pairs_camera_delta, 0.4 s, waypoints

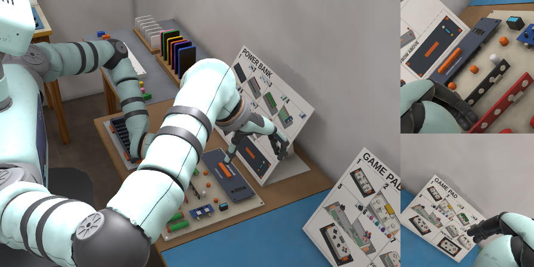R 98 42 861, -2 77 63, 97 -13 20, 81, tips 13 -10 103, 18 89 104, 3 89 105. L -74 152 1469, -3 77 63, -90 26 -35, 14, tips 13 -26 105, 18 -53 105, 4 -52 105. Base. Camera 1064, 2 -77 -63

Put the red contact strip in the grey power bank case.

L: position x=+0 y=+0 z=+0 grip=-14 thumb thumb_x=+0 thumb_y=-8 thumb_z=+0 index index_x=+0 index_y=+8 index_z=+0 middle middle_x=+0 middle_y=+8 middle_z=+0 | base forward=+0 left=+0 turn_left=+0.0
